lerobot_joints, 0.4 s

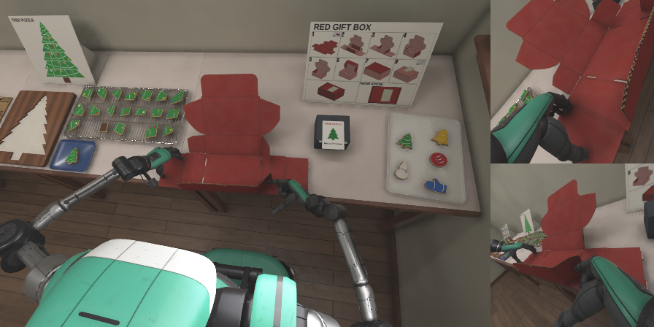R joints -10 51 0 116 102 -49 10, 389 -164 857, -23 84 -49, 97 21 -9, 71, tips 15 -12 123, 15 104 124, 6 43 74, -10 40 66, -21 39 60. L joints 61 75 -75 113 64 -38 15, 480 248 817, 1 0 -100, -86 50 -1, 80, tips 15 0 125, 21 -95 125, 4 -95 126, -12 -95 122, -27 -94 107. Torso joints 238. Base. Camera 149 -210 1764, 36 16 -92, 13 -98 -12
{"right_j1.pos": -10.2, "right_j2.pos": 50.7, "right_j3.pos": -0.1, "right_j4.pos": 115.9, "right_j5.pos": 102.2, "right_j6.pos": -49.1, "right_j7.pos": 10.1, "right_grip.pos": 74, "right_thumb_x.pos": 14.8, "right_thumb_y.pos": -12.4, "right_thumb_z.pos": 122.9, "right_index_x.pos": 14.6, "right_index_y.pos": 103.8, "right_index_z.pos": 124.2, "right_middle_x.pos": 6.2, "right_middle_y.pos": 43.3, "right_middle_z.pos": 74.3, "right_ring_x.pos": -10.0, "right_ring_y.pos": 40.1, "right_ring_z.pos": 66.3, "right_little_x.pos": -21.3, "right_little_y.pos": 39.1, "right_little_z.pos": 59.8, "left_j1.pos": 61.0, "left_j2.pos": 74.5, "left_j3.pos": -74.8, "left_j4.pos": 113.3, "left_j5.pos": 63.7, "left_j6.pos": -38.5, "left_j7.pos": 15.0, "left_grip.pos": 83, "left_thumb_x.pos": 14.6, "left_thumb_y.pos": 0.0, "left_thumb_z.pos": 124.5, "left_index_x.pos": 20.9, "left_index_y.pos": -94.8, "left_index_z.pos": 125.1, "left_middle_x.pos": 3.9, "left_middle_y.pos": -95.2, "left_middle_z.pos": 125.6, "left_ring_x.pos": -12.1, "left_ring_y.pos": -95.1, "left_ring_z.pos": 122.0, "left_little_x.pos": -27.3, "left_little_y.pos": -94.5, "left_little_z.pos": 107.2, "t1.pos": 238.5, "forward.pos": 0.0, "left.pos": 0.0, "turn_left.pos": 0.0}

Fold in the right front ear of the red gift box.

{"right_j1.pos": -0.6, "right_j2.pos": 49.4, "right_j3.pos": -7.8, "right_j4.pos": 114.3, "right_j5.pos": 100.8, "right_j6.pos": -52.2, "right_j7.pos": 11.8, "right_grip.pos": 76, "right_thumb_x.pos": 14.9, "right_thumb_y.pos": -12.5, "right_thumb_z.pos": 123.0, "right_index_x.pos": 15.1, "right_index_y.pos": 108.2, "right_index_z.pos": 122.8, "right_middle_x.pos": 6.1, "right_middle_y.pos": 43.6, "right_middle_z.pos": 74.6, "right_ring_x.pos": -10.0, "right_ring_y.pos": 40.2, "right_ring_z.pos": 65.7, "right_little_x.pos": -20.6, "right_little_y.pos": 39.2, "right_little_z.pos": 59.4, "left_j1.pos": 60.1, "left_j2.pos": 73.4, "left_j3.pos": -75.8, "left_j4.pos": 111.2, "left_j5.pos": 64.2, "left_j6.pos": -37.9, "left_j7.pos": 13.6, "left_grip.pos": 68, "left_thumb_x.pos": 13.8, "left_thumb_y.pos": -15.1, "left_thumb_z.pos": 125.1, "left_index_x.pos": 20.9, "left_index_y.pos": -94.6, "left_index_z.pos": 125.1, "left_middle_x.pos": 4.9, "left_middle_y.pos": -89.2, "left_middle_z.pos": 127.6, "left_ring_x.pos": -12.1, "left_ring_y.pos": -95.2, "left_ring_z.pos": 122.0, "left_little_x.pos": -27.4, "left_little_y.pos": -95.8, "left_little_z.pos": 106.9, "t1.pos": 237.6, "forward.pos": 0.0, "left.pos": 0.0, "turn_left.pos": 0.0}
